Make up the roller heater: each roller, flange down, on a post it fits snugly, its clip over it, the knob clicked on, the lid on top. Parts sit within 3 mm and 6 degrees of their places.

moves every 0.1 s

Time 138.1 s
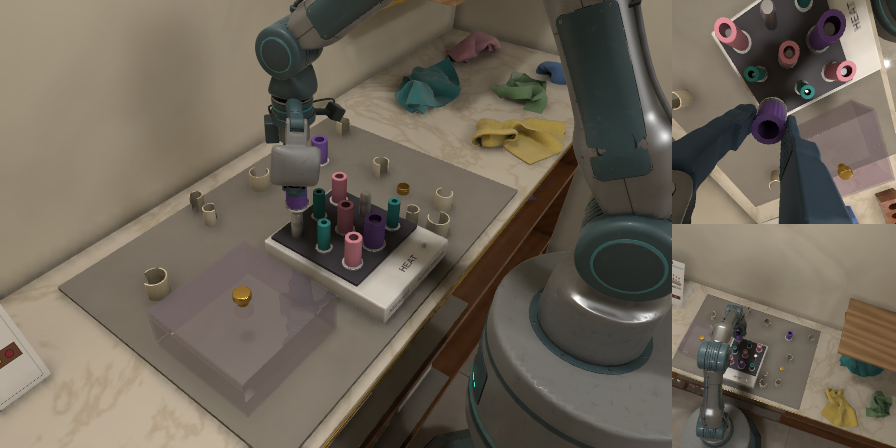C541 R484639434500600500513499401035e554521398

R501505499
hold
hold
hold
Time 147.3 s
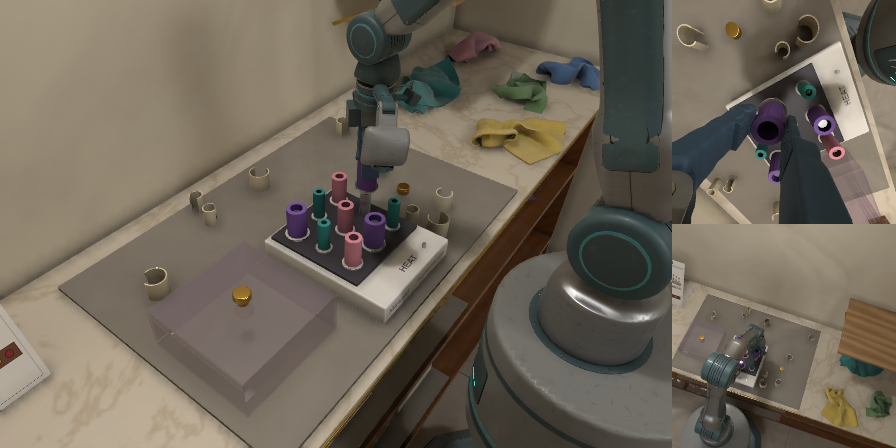C541 R516640450500600500514500401036e571515400

R501499499
hold
hold
R502504500
R503509499499500501500
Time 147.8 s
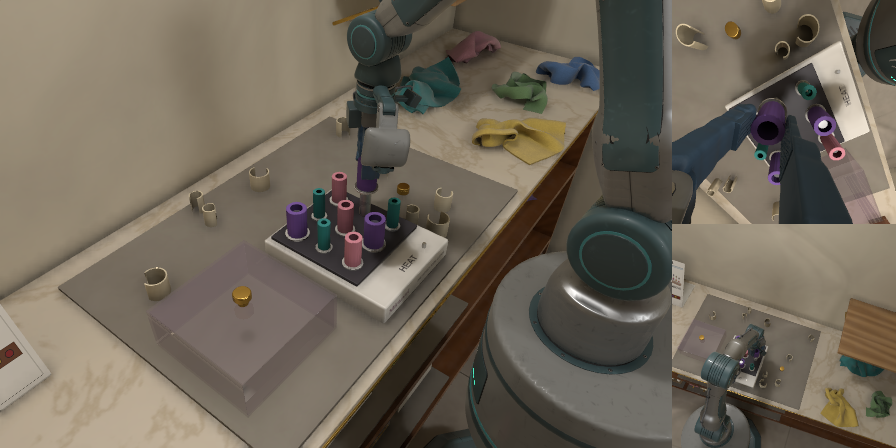C541 R516641450499600500514500401036e570515400

R502516499
R501520499
R500526499
R501528499
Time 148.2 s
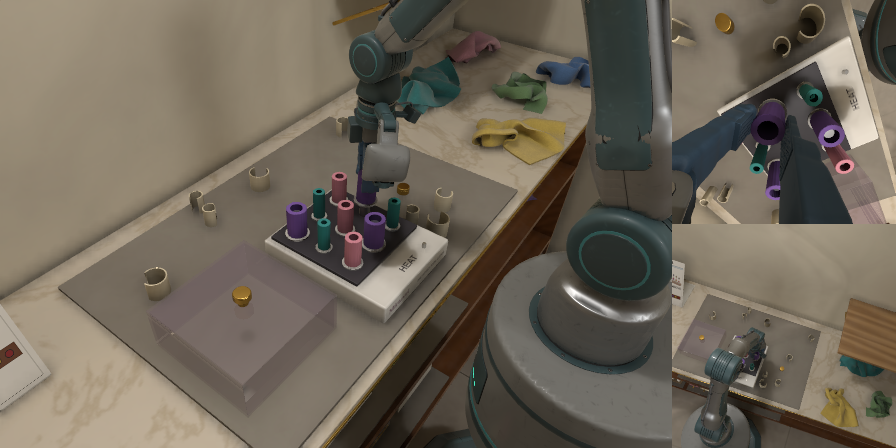C541 R516650450498600499514499401035e566517404

R501522499
R502514499
hold
R502501499
